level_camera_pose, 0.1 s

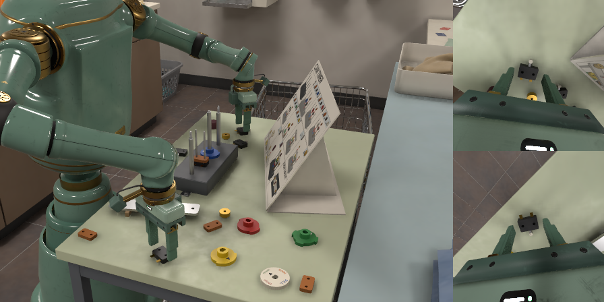R -131 634 834, 0 100 0, -66 0 75, 58. L 56 630 1480, 0 100 0, 35 0 -94, 57. Base. Camera 662, 0 44 90, 100 0 0
R467659458500600500434500575058 L514658620500600500535500406057 B500500500

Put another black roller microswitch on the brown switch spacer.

R467660458
